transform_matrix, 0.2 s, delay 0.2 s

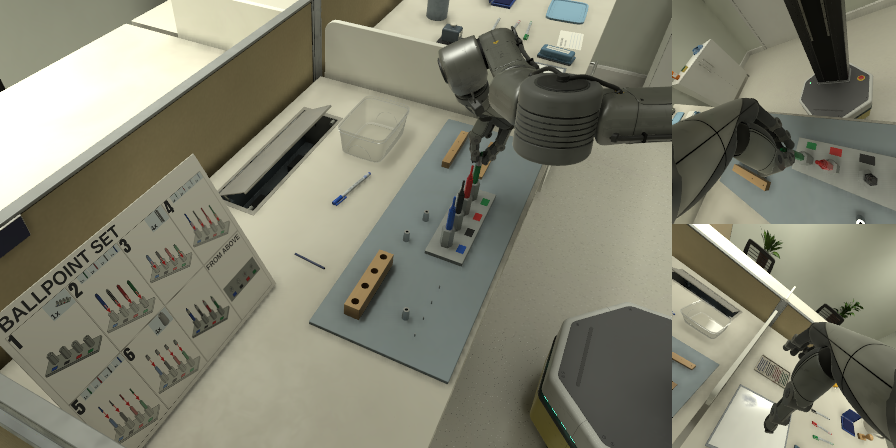R 605 -319 417, 0 0 -100, 100 0 0, 104, tips 9 -10 133, 25 112 135, 7 113 135, -11 113 131. L 570 116 135, 12 10 -99, 71 69 16, 5, tips 17 -40 134, 25 -60 135, 7 -62 134, -11 -46 60. Base. Camera 394 1125 865, 33 -65 -69, -89 -46 1
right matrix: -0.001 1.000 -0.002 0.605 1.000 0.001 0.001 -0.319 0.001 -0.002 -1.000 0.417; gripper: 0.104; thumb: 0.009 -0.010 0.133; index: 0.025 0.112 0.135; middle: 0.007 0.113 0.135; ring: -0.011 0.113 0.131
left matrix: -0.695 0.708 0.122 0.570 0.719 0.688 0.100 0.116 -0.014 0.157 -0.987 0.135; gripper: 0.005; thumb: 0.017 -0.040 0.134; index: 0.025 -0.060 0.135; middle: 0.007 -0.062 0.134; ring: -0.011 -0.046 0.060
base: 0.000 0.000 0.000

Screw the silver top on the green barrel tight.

right matrix: -0.001 1.000 -0.002 0.604 1.000 0.001 0.000 -0.319 0.000 -0.002 -1.000 0.417
left matrix: 0.185 0.971 0.155 0.570 0.983 -0.183 -0.027 0.115 0.002 0.157 -0.988 0.136; gripper: 0.000; thumb: 0.017 -0.048 0.132; index: 0.025 -0.056 0.134; middle: 0.007 -0.059 0.133
